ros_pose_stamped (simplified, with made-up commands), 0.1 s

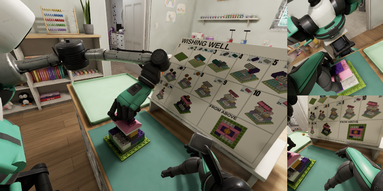R 463 -292 63, 0 70 -72, 100 0 0, 96, tips 15 -12 123, 21 106 124, 4 106 125, -13 107 122, -28 104 102. L 432 -92 110, -2 13 -99, 100 -5 -3, 26, tips 16 -18 107, 16 -75 108, 6 -43 74, -10 -40 64, -22 -39 59. Camera 222 -382 393, 63 62 -48, 72 -70 4
right_pose: {position: {x: 0.4627, y: -0.2919, z: 0.0632}, orientation: {x: -0.655, y: -0.655, z: -0.265, w: 0.268}}
right_gripper: {position: 0.0960}
right_thumb: {thumb_x: 0.0150, thumb_y: -0.0120, thumb_z: 0.1231}
right_index: {index_x: 0.0211, index_y: 0.1057, index_z: 0.1242}
right_middle: {middle_x: 0.0040, middle_y: 0.1062, middle_z: 0.1253}
right_ring: {ring_x: -0.0125, ring_y: 0.1067, ring_z: 0.1216}
right_little: {little_x: -0.0281, little_y: 0.1044, little_z: 0.1022}
left_pose: {position: {x: 0.4318, y: -0.0916, z: 0.1096}, orientation: {x: -0.724, y: -0.687, z: -0.035, w: 0.055}}
left_gripper: {position: 0.0263}
left_thumb: {thumb_x: 0.0161, thumb_y: -0.0181, thumb_z: 0.1067}
left_index: {index_x: 0.0162, index_y: -0.0754, index_z: 0.1077}
left_middle: {middle_x: 0.0064, middle_y: -0.0433, middle_z: 0.0741}
left_ring: {ring_x: -0.0097, ring_y: -0.0395, ring_z: 0.0644}
left_little: {little_x: -0.0216, little_y: -0.0392, little_z: 0.0589}

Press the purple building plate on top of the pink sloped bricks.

left_pose: {position: {x: 0.4309, y: -0.0909, z: 0.1152}, orientation: {x: -0.724, y: -0.687, z: -0.035, w: 0.055}}
left_gripper: {position: 0.0265}
left_thumb: {thumb_x: 0.0160, thumb_y: -0.0180, thumb_z: 0.1067}
left_index: {index_x: 0.0162, index_y: -0.0755, index_z: 0.1076}
left_middle: {middle_x: 0.0065, middle_y: -0.0434, middle_z: 0.0742}
left_ring: {ring_x: -0.0097, ring_y: -0.0395, ring_z: 0.0653}
left_little: {little_x: -0.0215, little_y: -0.0393, little_z: 0.0593}
